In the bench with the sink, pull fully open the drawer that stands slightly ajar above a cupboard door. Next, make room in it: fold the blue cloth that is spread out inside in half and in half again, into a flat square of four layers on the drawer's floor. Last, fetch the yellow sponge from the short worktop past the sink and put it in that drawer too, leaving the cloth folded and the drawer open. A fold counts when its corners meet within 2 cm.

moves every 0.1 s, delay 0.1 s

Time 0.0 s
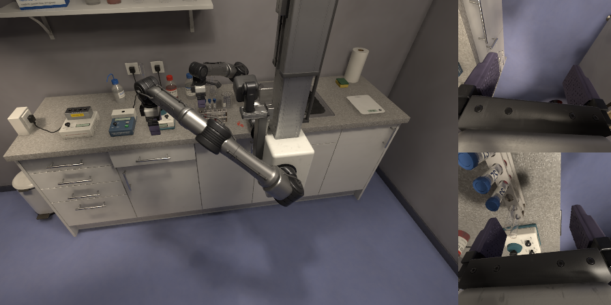C543 R465691559500600500514500401094e517675614 L426667470500600500515500401094e490643424

hold
R500499500 L500499500
R500496500e500496500 L500496500e500496500
R500492500e500492500 L500492500e500492500
R500488500e500488500 L500488500e500487499
R500486500e500485500 L500485500e500485500
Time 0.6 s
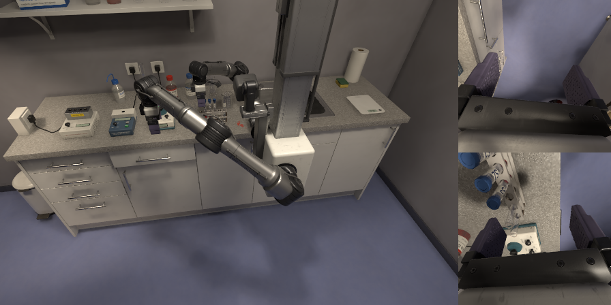C543 R465689559500600500514500401094e517673614 L426665470500600500515500401094e490642424

R500482500e500481500 L500482500e500481500
R500478500e500479500 L500478500e500479501
R500474500e500476499 L500474500e500478502
R500473500e500475499 L500473500e500479503
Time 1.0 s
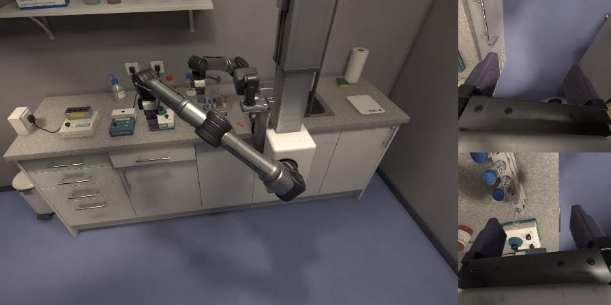C543 R465681559500600500514500401094e517666614 L426658470500600500515500401094e490634424

R500476500e500477499 L500476500e500479502
R500479500e500479500 L500479500e500479500
R500480500e500480500 L500480500e500479500
R500478500e500479500 L500479500e500479500
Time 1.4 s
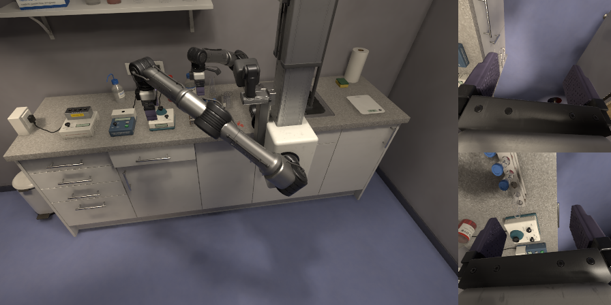C543 R465671559500600500514500401094e517656614 L426648470500600500515500401094e490626425

R500479500e500480500 L500480500e500479500
R500480500e500480500 L500480500e499480499
R500480500e500480500 L500479500e499480500
R500479500e500479500 L499479500e500479500
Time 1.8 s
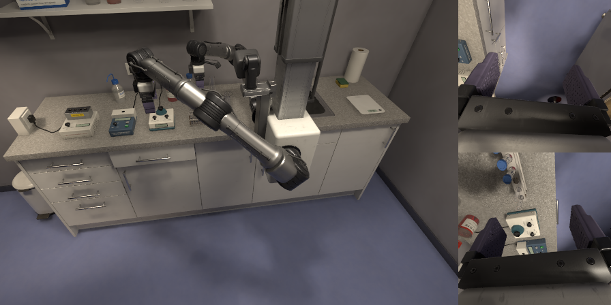C543 R465662559500600500514500401094e517646614 L426638470500600500515500401094e490615425

R500478500e500478500 L499478500e500478501
R500479500e500478500 L500479500e500478500
R500479500e500479500 L500479500e500478499
R500478500e500478500 L500478500e500478500
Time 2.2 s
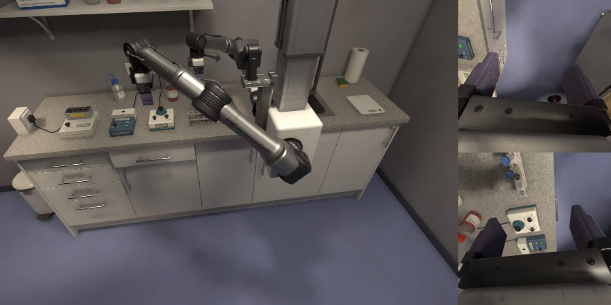C543 R465653559500600500514500401094e517637614 L426629470500600500515500401094e490606425

R500478500e500478500 L500477500e500478500
R500479500e500478500 L500479500e500478500
R500478500e500478500 L500478500e500478500
R500478500e500478500 L500478500e500478500
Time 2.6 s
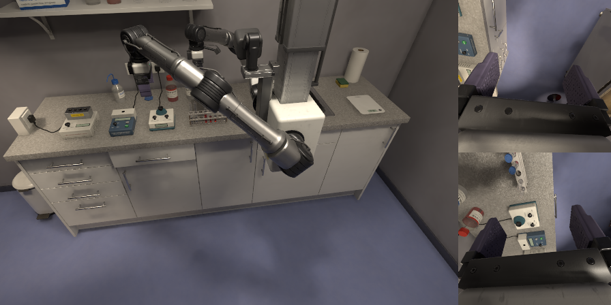C543 R465645559500600500514500401094e517630614 L426621470500600500515500401094e490599425

R500479500e500479500 L500479500e500478499
R500478500e500478500 L500479500e500478500
R500477500e500477500 L500477500e500478500
R500476500e500477500 L500476500e500478501
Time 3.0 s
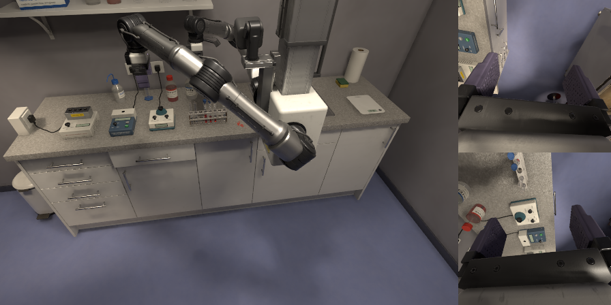C543 R465636559500600500514500401094e517621614 L426612470500600500515500401094e490590425

R500479500e500479500 L500479500e500478499
R500480500e500479500 L500480500e500478499
R500478500e500478500 L500478500e500478500
R500478500e500478500 L500478500e500478500
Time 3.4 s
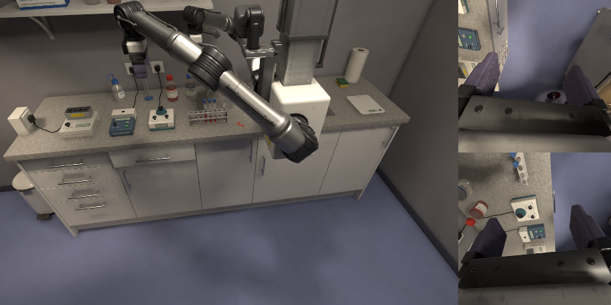C543 R465627559500600500514500401094e517612614 L426603470500600500515500401094e490581425

R500478500e500478500 L500478500e500478500
R500479500e500479500 L500479500e500478500
R500478500e500478500 L500478500e500478500
R500478500e500478500 L500478500e500478500
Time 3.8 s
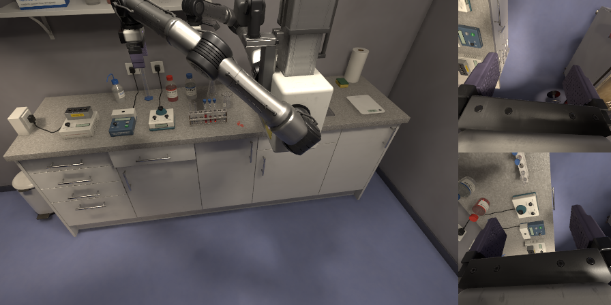C543 R465618559500600500514500401094e517602614 L426594470500600500515500401094e490572425

R500478500e500478500 L500478500e500478500
R500480500e500479500 L500480500e500478499
R500483500e500481501 L500483500e500478497
R500487500e500484501 L500487500e500481496
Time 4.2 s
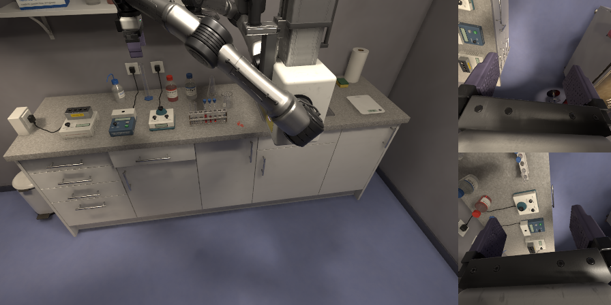C543 R465609559500600500514500401094e517593614 L426585470500600500515500401094e490563425

R500491500e500489501 L500490500e500487498
R500495500 Le500494500
L500498500
hold
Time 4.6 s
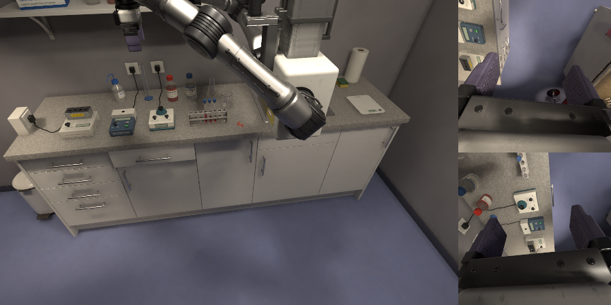C543 R465605559500600500514500401094e517589614 L426581470500600500515500401094e490557424

hold
hold
B501500499
B503500494
B507500488
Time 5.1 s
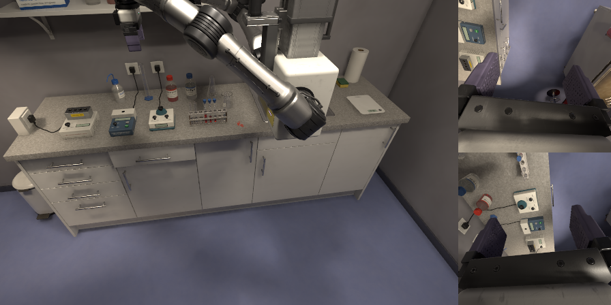C543 R465605559500600500514500401094e517589614 L426581470500600500515500401094e490557424

B512500480
B517500473
B522501465
B526502459
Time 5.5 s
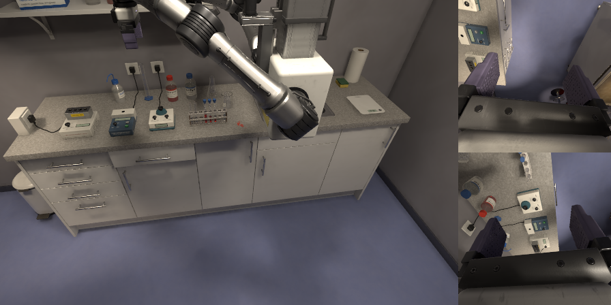C543 R465605563500600500509500400094e520589616 L422581477500600500510500400094e483557428

B531502452
B536503447
B541506441
B545509436
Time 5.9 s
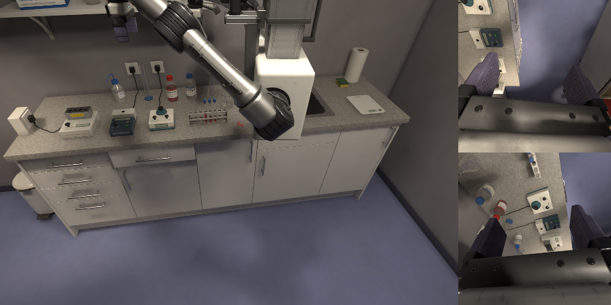C543 R466605574500600500494500400094e529589618 L410581496500600500494500400094e460557439

B549512430
B553515426
B556519422
B559523419
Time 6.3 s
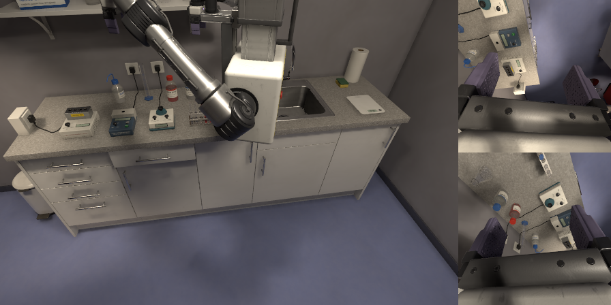C543 R467605583500600500476500403094e536589615 L398581515500600500477500403094e441557449

B560528416
B561533414
B560538412
B559542411
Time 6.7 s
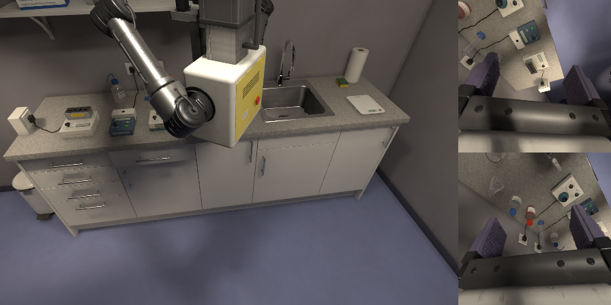C543 R470605590500600500451500413094e546589600 L386581543500600500452500412094e405557470

B557546411
B553549412
B549552412
B544554413
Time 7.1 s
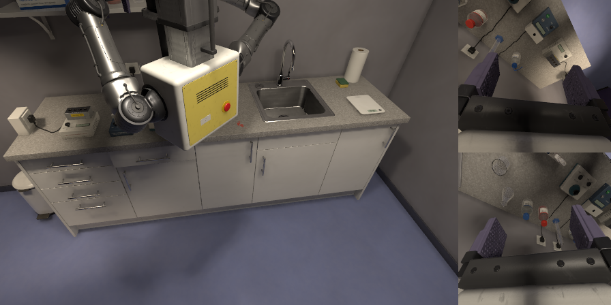C543 R474605588500600500431500428094e550589578 L380581564500600500431500427094e380557488

B539554415
B535554418
B529552422
B524551426
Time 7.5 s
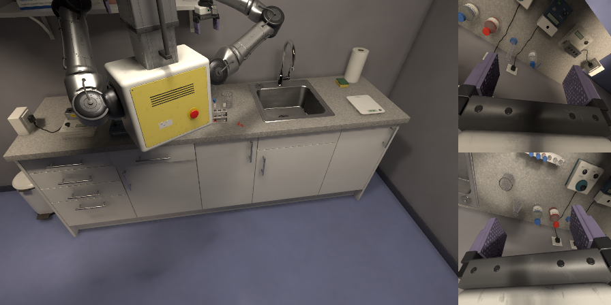C543 R478605578500600500415500447094e549589550 L381581578500600500416500446094e364557502

B520547430
B516544434
B511540439
B508536445
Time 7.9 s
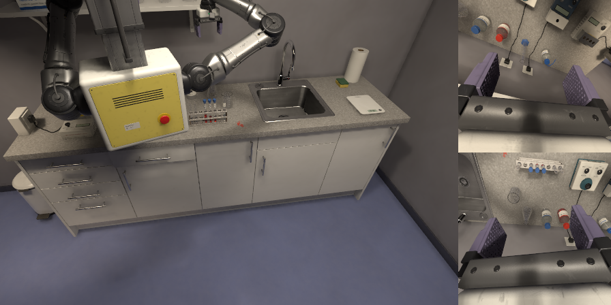C543 R480605567500600500407500462094e547589529 L385581583500600500408500462094e356557510

B507531451
B505527457
B503522464
B501518471
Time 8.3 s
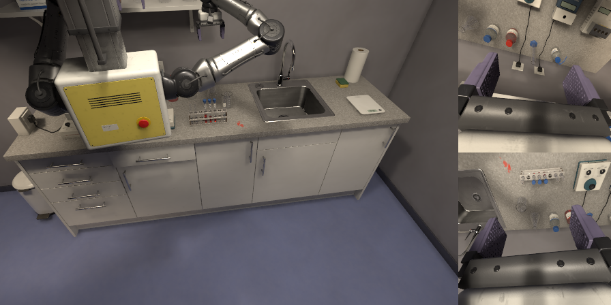C543 R483605555500600500403500476094e543589508 L391581585500600500403500476094e352557517

B501513478
B501509485
hold
hold
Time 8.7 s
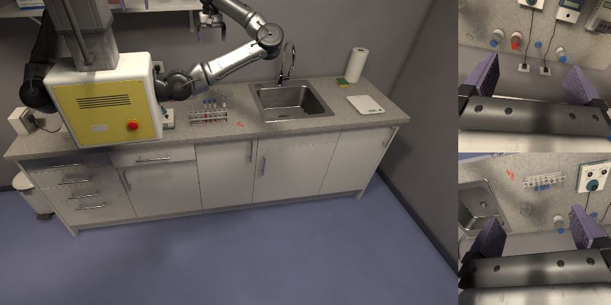C543 R484605548500600500401500483094e541589498 L395581584500600500402500482094e351557519

hold
hold
hold
R498508500500498500500 L499508496501502501497
